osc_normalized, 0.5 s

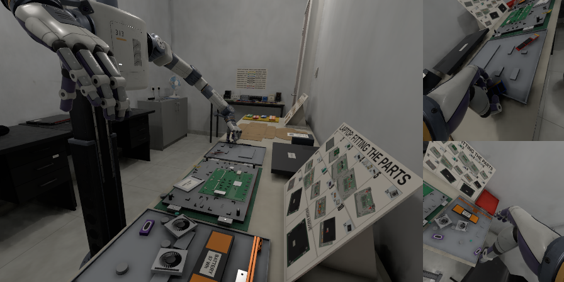R 413 -428 330, 0 0 -100, 100 0 0, 96, tips 15 -12 123, 21 106 124, 4 106 125, -13 107 122, -28 104 102. L 408 501 -8, -2 -24 -97, -74 66 -15, 14, tips 17 -26 107, 18 -66 107, 6 -44 66, -9 -40 59, -21 -39 53. Base. Camera 693 -665 380, -32 90 -30, 94 34 3

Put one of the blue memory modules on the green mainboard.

[0.000, 0.000, 0.000, 0.000, 0.000, 0.000, -1.00, 0.000, 0.000, 0.000, 0.000, 0.000, 0.000, 0.000, 0.000, 0.000, 0.000, 0.000, 0.000, 0.000, 0.000, 0.000, 0.003, 0.008, 0.038, 0.000, 0.000, 0.000, 1.00, 0.000, 0.000, 0.000, 0.000, 0.000, 0.000, 0.000, -0.007, -0.013, 0.001, -0.005, -0.011, -0.003, -0.007, -0.005, 0.000, 0.000, 0.000]
